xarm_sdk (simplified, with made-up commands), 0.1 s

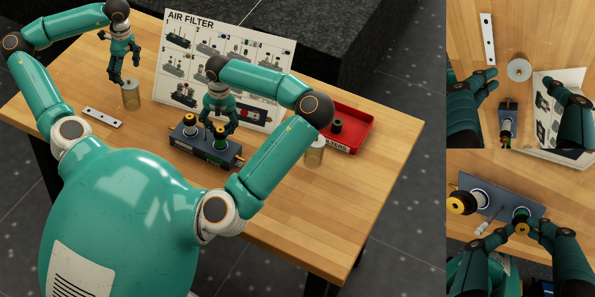R 395 -41 965, 0 0 -100, 42 -91 0, 20, tips 0 -19 145, 12 18 146, -12 19 146. L 438 310 987, 0 -1 -100, 100 0 0, 74, tips 0 46 146, 12 -45 146, -12 -45 146. Base. Camera -653 -660 2337, 55 32 -77, 50 -86 0
right.set_servo_cartesian([394.8, -41.3, 965.4, 179.9, 0.0, 24.8])
right.set_gripper_position(134)
right.move_thumb(0.0, -18.6, 144.6)
right.move_index(11.5, 17.9, 146.3)
right.move_middle(-11.5, 18.9, 146.2)
left.set_servo_cartesian([437.6, 309.5, 987.4, 179.7, 0.3, 89.8])
left.set_gripper_position(500)
left.move_thumb(0.0, 46.0, 145.7)
left.move_index(11.5, -45.1, 146.4)
left.move_middle(-11.5, -45.4, 146.2)
base.move(0.0, 0.0, 0.0)

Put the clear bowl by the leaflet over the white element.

right.set_servo_cartesian([393.8, -42.2, 965.5, 179.9, 0.0, 52.2])
right.set_gripper_position(210)
right.move_thumb(0.0, -24.2, 144.6)
right.move_index(11.5, 24.9, 146.3)
right.move_middle(-11.5, 24.9, 146.2)
left.set_servo_cartesian([437.6, 309.8, 987.3, 179.7, 0.3, 89.8])
left.set_gripper_position(505)
left.move_thumb(0.0, 46.3, 145.7)
left.move_index(11.5, -45.9, 146.4)
left.move_middle(-11.5, -45.8, 146.2)
base.move(-0.2, -0.1, 0.0)
